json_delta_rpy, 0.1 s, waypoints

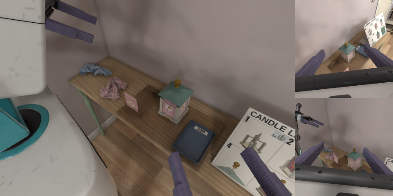R 278 -242 1266, 55 83 -7, 80 -55 -23, 128. L 346 252 1312, 72 -49 -49, -56 -83 0, 128. Base. Camera 140 -243 1519, 44 51 -74, 73 -68 -4

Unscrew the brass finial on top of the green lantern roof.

{"right": {"position": {"x": 0.2, "y": -0.1, "z": 0.5}}, "left": {"position": {"x": 35.6, "y": -5.9, "z": -10.0}, "rotation": {"roll": -3.8, "pitch": 3.1, "yaw": -0.3}}, "base": {"forward": 0.2, "left": 0.0, "turn_left": 0.0}}
